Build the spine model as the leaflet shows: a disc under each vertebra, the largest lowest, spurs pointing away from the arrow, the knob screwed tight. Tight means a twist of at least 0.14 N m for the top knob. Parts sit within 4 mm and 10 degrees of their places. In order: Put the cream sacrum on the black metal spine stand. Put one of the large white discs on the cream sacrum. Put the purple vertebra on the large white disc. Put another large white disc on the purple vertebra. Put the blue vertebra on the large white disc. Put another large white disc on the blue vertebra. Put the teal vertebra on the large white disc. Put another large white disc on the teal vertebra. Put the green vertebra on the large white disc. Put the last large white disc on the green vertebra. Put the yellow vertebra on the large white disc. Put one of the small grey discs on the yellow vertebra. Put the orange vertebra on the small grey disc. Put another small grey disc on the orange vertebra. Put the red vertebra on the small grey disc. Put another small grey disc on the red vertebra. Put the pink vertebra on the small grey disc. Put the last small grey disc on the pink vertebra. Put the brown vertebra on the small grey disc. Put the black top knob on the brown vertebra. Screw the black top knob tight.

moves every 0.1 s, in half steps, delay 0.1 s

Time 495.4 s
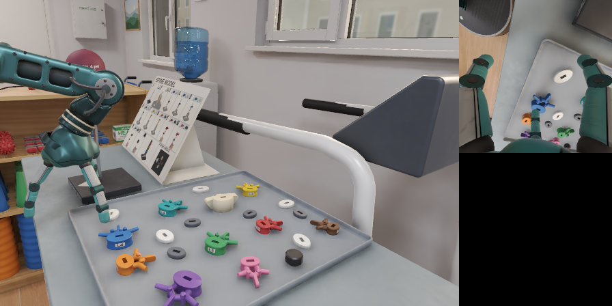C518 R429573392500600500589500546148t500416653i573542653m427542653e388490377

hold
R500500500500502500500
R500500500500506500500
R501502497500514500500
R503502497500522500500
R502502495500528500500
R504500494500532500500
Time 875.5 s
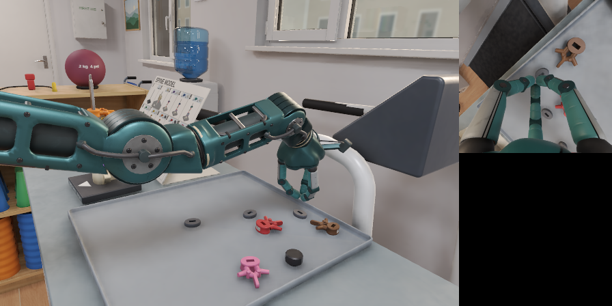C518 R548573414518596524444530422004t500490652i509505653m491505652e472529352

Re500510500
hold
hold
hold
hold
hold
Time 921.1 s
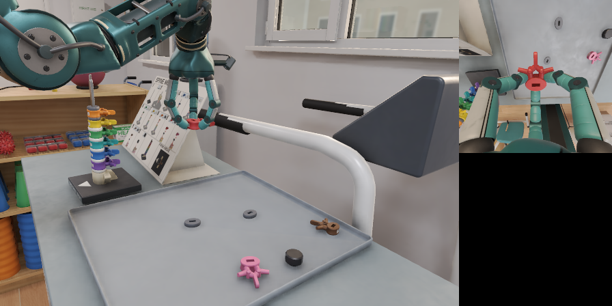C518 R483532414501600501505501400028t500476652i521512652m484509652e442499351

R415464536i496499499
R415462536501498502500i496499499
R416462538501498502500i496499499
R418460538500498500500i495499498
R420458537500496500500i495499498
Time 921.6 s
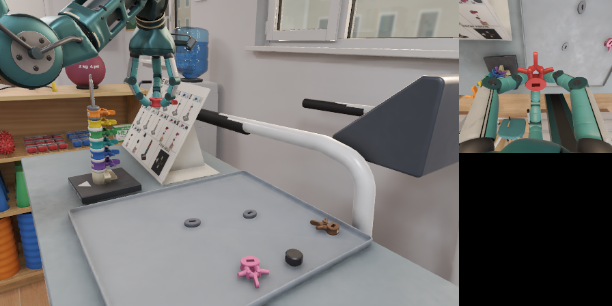C518 R461522424500600500508500400028t500477652i522512652m484509652e433499358

R422454536i495499498
R424450535i496499499
R427444532500498500500i496499499
R429444531500496500500i496499499
R425454535i495499498
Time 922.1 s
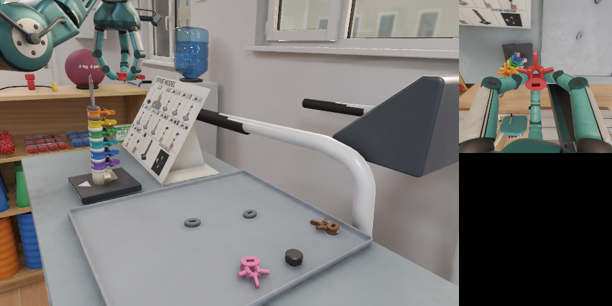C518 R441509433501600500510500401028t500477652i522512652m484509652e425495367

R422470536501498502500i495499498
R425492533501498502500i495499498
R432508530i496500499m504498498
R454514520500498500500i496500499
R475512512i496500499
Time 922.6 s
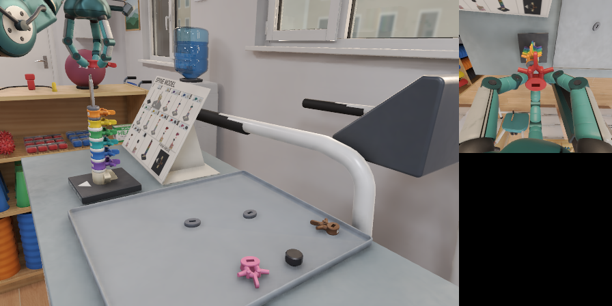C518 R421506442500600500512500401028t500477652i521512652m484509652e415490374

R491508504i495500499
Ri495500499
Ri495499499
Ri495499499
Ri495499498
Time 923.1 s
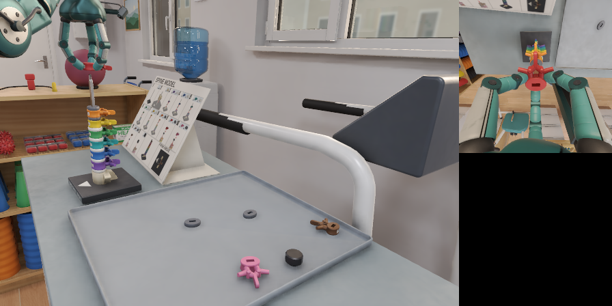C518 R420507443500600500512500401028t500477652i521512652m484509652e413491375

Ri495499498
Ri495499498
Ri495500499
Ri495500499
Ri495500499
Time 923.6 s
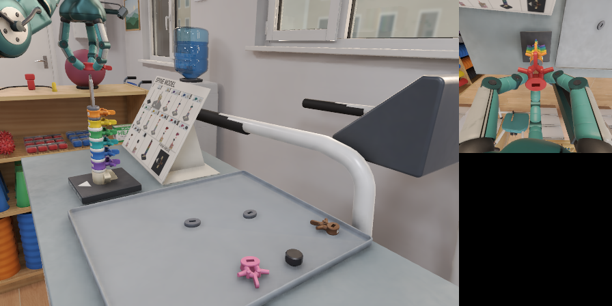C518 R420507443500600500512500401028t500477652i521512652m484509652e413491375

Ri495499498
R500504500i495499498
R501508497i495499498
R501510497500502500500i495500499
R499508498i495500499
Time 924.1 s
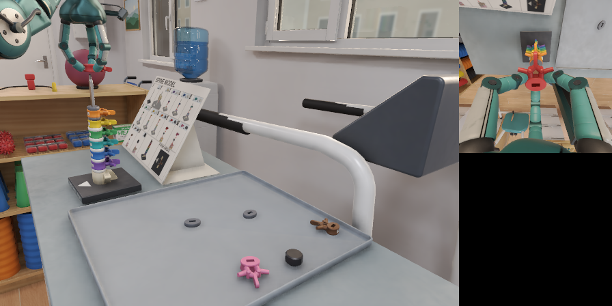C518 R420508443500600500512500401028t500477652i521512652m484509652e413491374

R499506498i495500499
R500504500i495499498
R500504500i495499498
R500504500i495499498
R500504500i495499499
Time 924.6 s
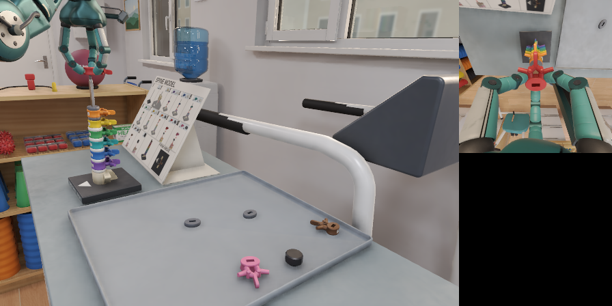C518 R420510443500600500511500401028t500477652i521512652m484509652e413492373

Ri495499499
R500504500i495499499
R500504500i495499498
R499506498i495499498
R500506500i495499498
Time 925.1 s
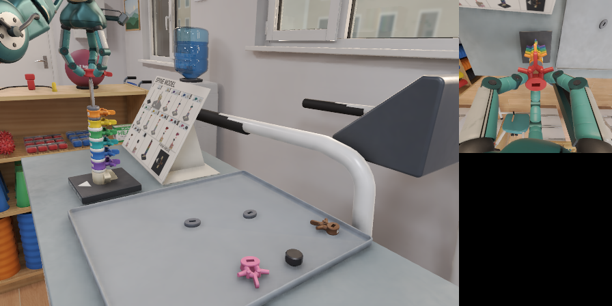C518 R420511443500600500511500401028t500477652i521512652m484509652e413493373

R500506500i495499499
Ri495499499
R501504497i495499499
R502504499i495499498
R500504500i495499498
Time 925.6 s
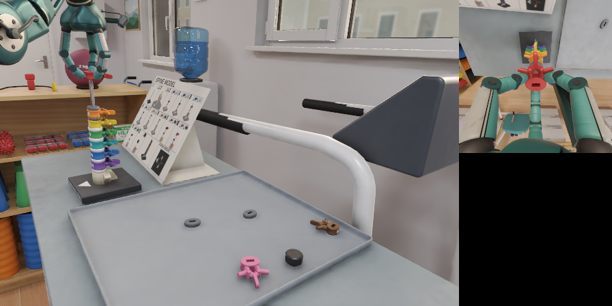C518 R420512443500600500511500401028t500477652i521512653m484509652e413493372

Ri495499498
Ri495499498
Ri495499498
Ri495499499
Ri496499499
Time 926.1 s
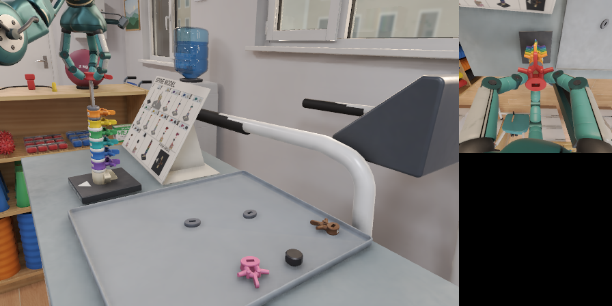C518 R419513443500600500512500401028t500477652i521512652m484509652e412494372

Ri495499499
Ri495499498
Ri495499498
R502502499i495499498
R502506499i495499498
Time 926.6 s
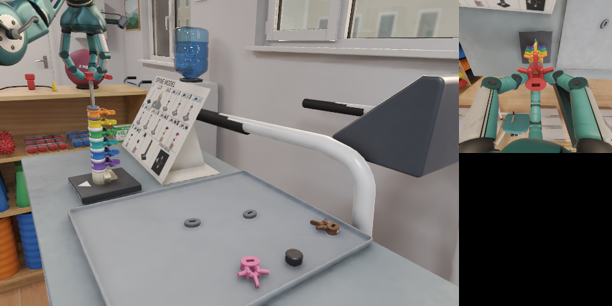C518 R420513443500600500511500401028t500477652i521512652m484509652e412494372

R499508498i495499499
R500508500i496499499
R500506500i496499499
R500506500i495499498
R500508500i495499498
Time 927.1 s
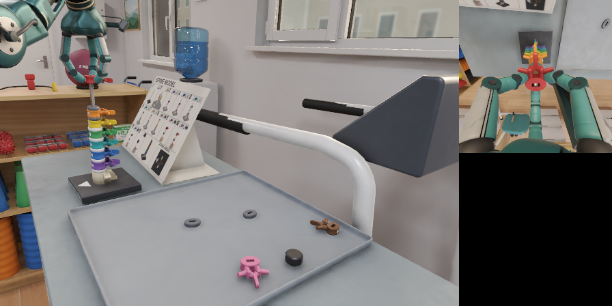C518 R420514443500600500511500401028t500477652i521512652m484509652e412494371

R502508499i495499498
R502508499i495499499
R500506500i496499499
R500504500i496499499
Ri495499498
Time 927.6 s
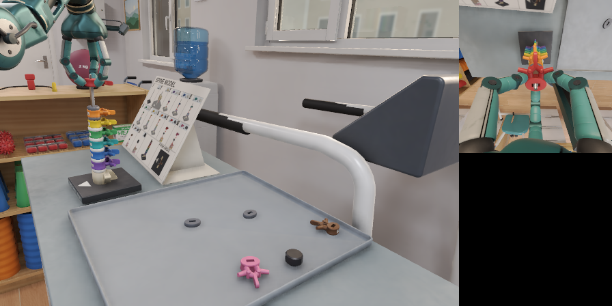C518 R420516443500600501512500401028t500477652i521512652m484509652e412495371

Ri495499498
Ri495499498
R500502500i496499499
R500504500i496499499
R500508500i496499499
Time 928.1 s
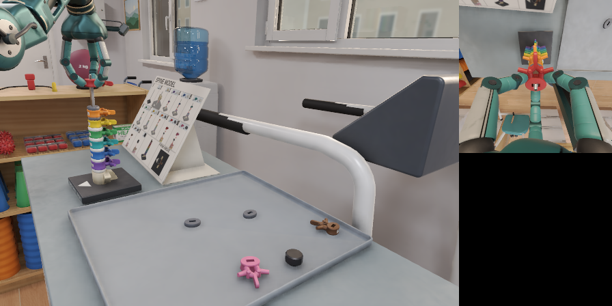C518 R420517443500600501511501401028t500477652i521512652m484509652e412495370

R500514500i495499499
R500520500i495499498
R500524500i495499498
R500524500i495499498
R502524499i496499499
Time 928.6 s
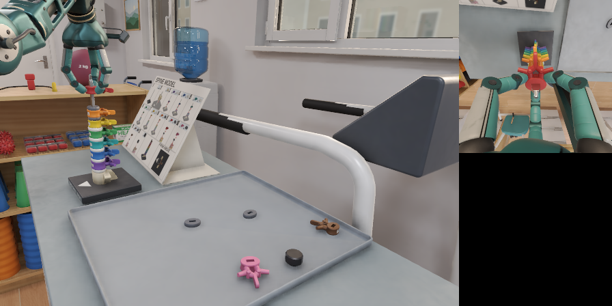C518 R420521443500600500512500401028t500477652i521512652m484509652e412497369

R500524500i495499499
R500524500i495499499
R500522500i495499499
R500516500i495499498
R500510500i495499498
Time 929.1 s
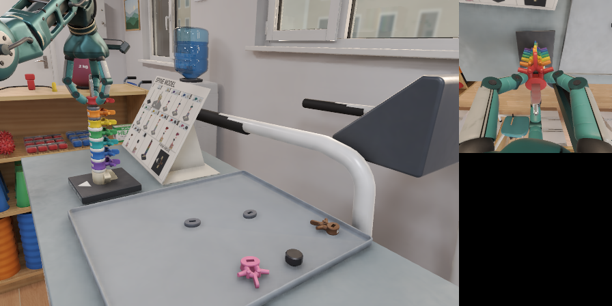C518 R420528443500600500512500401028t500477652i521512652m484509652e412499367

Ri495499498
R502502499i496499499
Ri496499499
Ri496499499
R500500500i496500498m503498499
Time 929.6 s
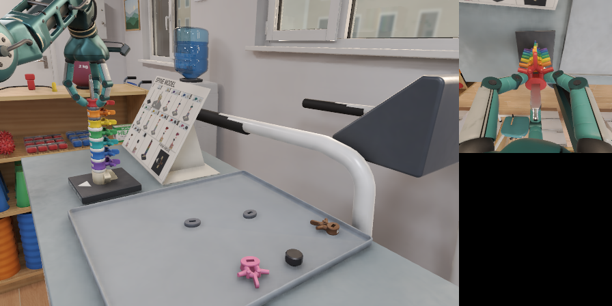C518 R420529443500600500512500401028t500477652i521512652m484509652e412499366

Rt500494502i503504501m495503502
Rt500475506i520513505m477513506
Rt500455505i533520506m464521505
Rt500450499i538522501m453527499
Rt500466496i531518496m468518497
